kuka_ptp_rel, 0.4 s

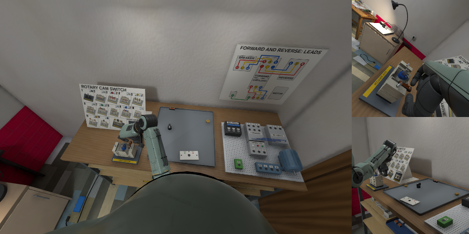R joints -30 10 105 33 -91 -55, 445 355 71, 6 6 -100, -3 100 6, 14, tips 22 33 128, 23 79 131, 8 53 89, -13 49 79. Torso joints 725. Base. Camera 103 15 833, 60 13 -79, 21 -98 0

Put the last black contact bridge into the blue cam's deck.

PTP_REL {A1 1.18, A2 2.62, A3 -1.54, A4 0.91, A5 -3.86, A6 -1.58}
GRIP(20.1)
SET_thumb({thumb_x 0.0, thumb_y -4.8, thumb_z 0.0})
SET_index({index_x -1.3, index_y 4.7, index_z -0.2})
